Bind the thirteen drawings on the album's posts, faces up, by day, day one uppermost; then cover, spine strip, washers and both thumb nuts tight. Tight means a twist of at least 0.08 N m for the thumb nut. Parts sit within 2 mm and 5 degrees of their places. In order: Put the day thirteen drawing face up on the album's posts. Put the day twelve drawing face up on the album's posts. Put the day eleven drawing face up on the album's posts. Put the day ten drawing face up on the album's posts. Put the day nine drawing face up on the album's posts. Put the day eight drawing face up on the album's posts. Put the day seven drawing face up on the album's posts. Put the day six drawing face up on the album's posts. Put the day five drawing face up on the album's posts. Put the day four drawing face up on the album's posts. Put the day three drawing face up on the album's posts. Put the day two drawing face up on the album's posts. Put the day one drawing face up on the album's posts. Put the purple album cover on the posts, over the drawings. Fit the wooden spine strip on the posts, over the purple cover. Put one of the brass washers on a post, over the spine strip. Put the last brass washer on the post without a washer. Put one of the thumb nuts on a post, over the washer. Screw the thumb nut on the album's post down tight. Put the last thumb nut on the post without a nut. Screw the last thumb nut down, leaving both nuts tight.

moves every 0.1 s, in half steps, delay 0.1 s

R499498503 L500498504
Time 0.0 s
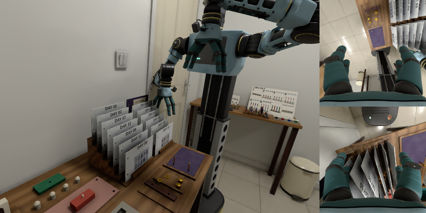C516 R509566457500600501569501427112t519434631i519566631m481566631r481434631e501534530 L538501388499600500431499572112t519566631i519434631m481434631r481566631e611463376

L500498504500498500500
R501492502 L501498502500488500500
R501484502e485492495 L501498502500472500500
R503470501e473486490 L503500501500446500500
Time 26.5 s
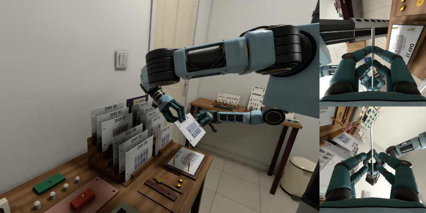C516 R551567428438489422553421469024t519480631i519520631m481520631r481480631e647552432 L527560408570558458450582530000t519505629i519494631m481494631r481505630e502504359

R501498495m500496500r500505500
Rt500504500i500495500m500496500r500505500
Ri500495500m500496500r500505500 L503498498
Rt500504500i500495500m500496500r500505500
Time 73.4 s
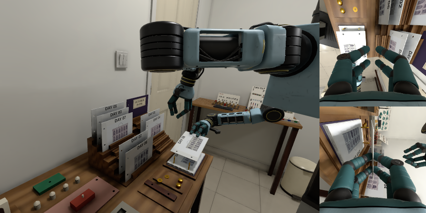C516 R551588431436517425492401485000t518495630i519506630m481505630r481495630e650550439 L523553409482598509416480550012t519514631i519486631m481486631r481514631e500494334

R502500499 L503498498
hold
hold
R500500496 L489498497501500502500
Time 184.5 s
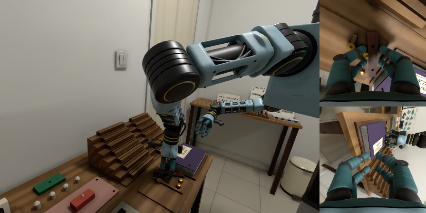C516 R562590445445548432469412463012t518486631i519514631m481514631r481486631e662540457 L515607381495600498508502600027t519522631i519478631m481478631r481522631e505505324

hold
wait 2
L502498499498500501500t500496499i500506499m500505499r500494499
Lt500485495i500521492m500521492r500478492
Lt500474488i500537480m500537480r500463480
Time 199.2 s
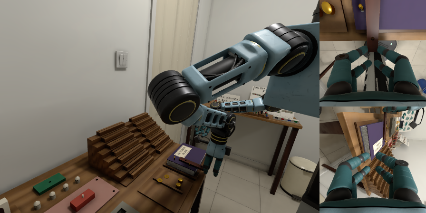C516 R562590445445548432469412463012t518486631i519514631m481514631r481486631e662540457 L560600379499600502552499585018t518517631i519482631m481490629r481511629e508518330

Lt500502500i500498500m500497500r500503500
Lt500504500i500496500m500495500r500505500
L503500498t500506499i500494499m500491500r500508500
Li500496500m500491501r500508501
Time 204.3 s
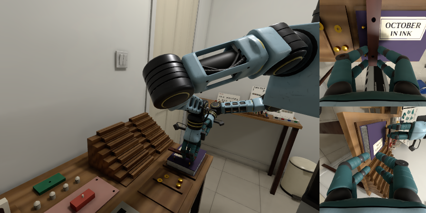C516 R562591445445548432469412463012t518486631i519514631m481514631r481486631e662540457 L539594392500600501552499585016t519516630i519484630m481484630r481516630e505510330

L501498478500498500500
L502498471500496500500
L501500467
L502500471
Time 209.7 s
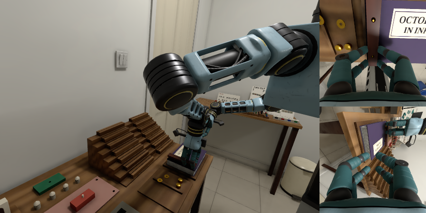C516 R562591445445548432469412463012t518486631i519514631m481514631r481486631e662540457 L539599387499600500550500587016t519516630i519484630m481484630r481516630e506510327

hold
L503500498
hold
L503502498
L503504498
L502504499
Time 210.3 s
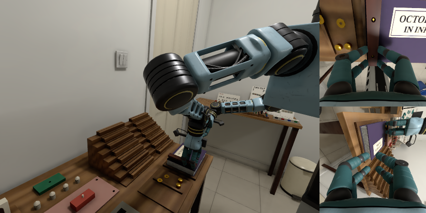C516 R562590445445548432469412463012t518486631i519514631m481514631r481486631e662540457 L539599386499600501550500587016t519516630i519484630m481484630r481516630e506510327

L502504499
hold
L502502499
hold
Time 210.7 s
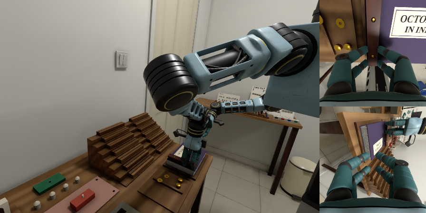C516 R562590445445548432469412463012t518486631i519514631m481514631r481486631e662540457 L539599386499600501550500587016t519516630i519484630m481484630r481516630e506510327

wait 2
Lt500490497i500518493m500519492r500482493
Lt500497499i500506498m500507498r500494498
Lt500501500i500499500m500499500r500501500
Lt500503500i500497500m500497500r500503500
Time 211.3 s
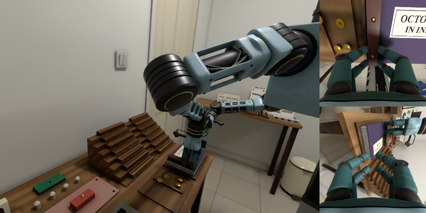C516 R562590445445548432469412463012t518486631i519514631m481514631r481486631e662540457 L539599386499600501550500587018t519517630i519484630m481483631r481517631e506510327

Lt500505500i500495500m500495500r500504500
Lt500508500i500492500m500492500r500508500
Lt500506500
Lt500504500
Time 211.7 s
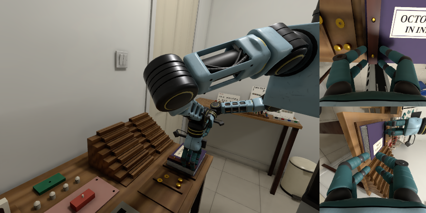C516 R562590445445548432469412463012t518486631i519514631m481514631r481486631e662540457 L539599386499600501550500587030t519524630i519478631m481477631r481523631e506510327

Lt500501501
hold
L502498499
L502496499
L503492501
L503482501
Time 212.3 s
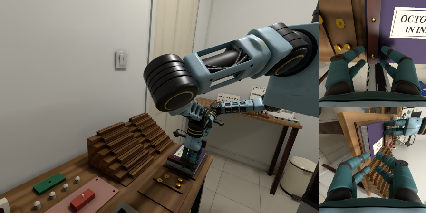C516 R562590445445548432469412463012t518486631i519514631m481514631r481486631e662540457 L539599386499600501550500587036t519526631i519474631m481474631r481526631e506510327

L503472501
L504462500
L502460499
L502468499
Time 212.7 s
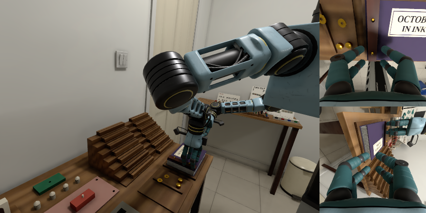C516 R562591445445548432469412463012t518486631i519514631m481514631r481486631e662540457 L540596386499600501550500587036t519526631i519474631m481474631r481526631e506509327

L502480499
L502488499
L502494499
hold
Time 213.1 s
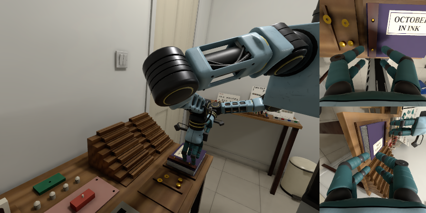C516 R562590445445548432469412463012t518486631i519514631m481514631r481486631e662540457 L540592386499600501550500587036t519526631i519474631m481474631r481526631e505507326

hold
hold
Lt500506502i500494502m500494502r500506502
Lt500519503i500481503m500481503r500519503
Lt500532501i500468502m500468502r500532502
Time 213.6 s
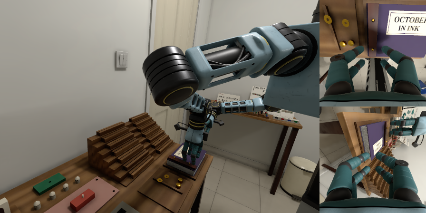C516 R562590445445548432469412463012t518486631i519514631m481514631r481486631e662540457 L540592386499600501550500587041t519529632i519472632m481472632r481529632e505507326

Lt500532499i500466499m500466499r500534499
Lt500523497i500474497m500475497r500525497
Li500486497m500486497
hold
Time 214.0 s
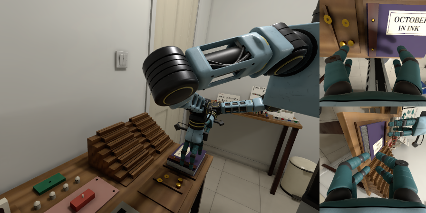C516 R562590445445548432469412463012t518486631i519514631m481514631r481486631e662540457 L540592386499600501550500587110t519563632i519438632m481438632r481562632e505507326

hold
L492500491500516500500t500495500i500506500m500505500r500494500
L480500482500534500500t500489500i500512500m500512500r500488500
L457500463500568500500t500489500i500512500r500488500
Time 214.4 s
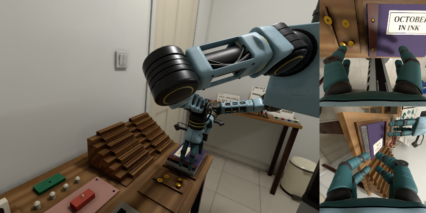C516 R562591445445548432469412463012t518486631i519514631m481514631r481486631e662540457 L539592386499600501553500585109t519563632i519437631m481437631r481563631e505507325

L435498448500598500500t500490500i500511500m500511500r500489500
L411500436502622499500t500490500i500511500m500510500r500489500
L394502430502634499500t500489498i500511497m500511498r500489497
L387510430500640500500t500490493i500511491m500511493r500489491
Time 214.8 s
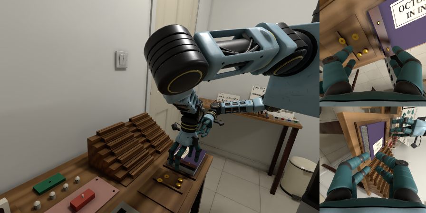C516 R562590445445548432469412463012t518486631i519514631m481514631r481486631e662540457 L529592378500600501588499548082t519549632i519451631m481450632r481549631e506499318

L386518433501642502500t500488486i500513485m500512487r500487485
L399530443501632502500t500485483i500515483m500516483r500485483
L418538455501616502500t500487486i500513486m500513485r500487486
L445536470500584500500t500490490i500510490m500510489r500490490
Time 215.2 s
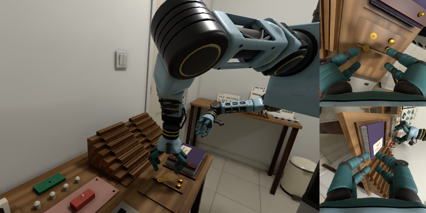C516 R562590445445548432469412463012t518486631i519514631m481514631r481486631e662540457 L512595369501600501597499478048t518532617i519468617m481467619r481533617e509491311

L468528482500554500500t500491495i500509494m500508493r500491494
Lt500491497i500509497m500508496r500491497
Lt500494499i500509499m500510498r500491499
Lt500496497i500507496m500507496r500493496
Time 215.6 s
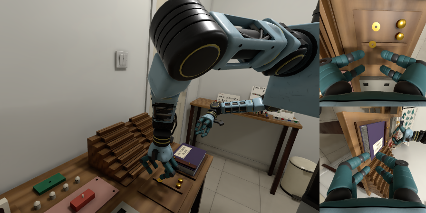C516 R562591445445548432469412463012t518486631i519514631m481514631r481486631e662540457 L506600366502600501586499450026t519521609i519478610m481477610r481522610e509491311

L502500499t500497500i500503500m500505500r500497500
Lt500494497i500507495m500507495r500493495
Lt500499501i500500501m500501501r500500501
Lt500497498i500506497m500506497r500494497
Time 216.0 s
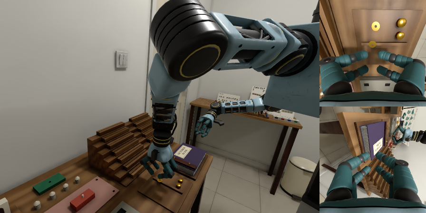C516 R562591445445548432469412463012t518486631i519514631m481514631r481486631e662540457 L506600366502600501586499449014t519516607i519485607m481485607r481515607e509492311

L502506499t500502502i500497503m500498503r500503503
L502516499m500498502
L502534499
L502546499i500498501r500502501
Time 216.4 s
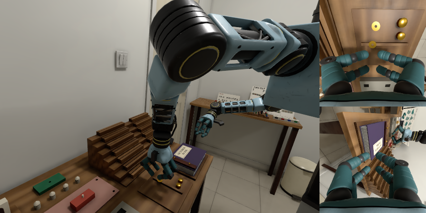C516 R562590445445548432469412463012t518486631i519514631m481514631r481486631e662540457 L506601366502600501586499449016t519517609i519484609m481484609r481516609e509492311

L502552499
L502550499
L502538499
L502524499t500495500i500505500m500505500r500495500
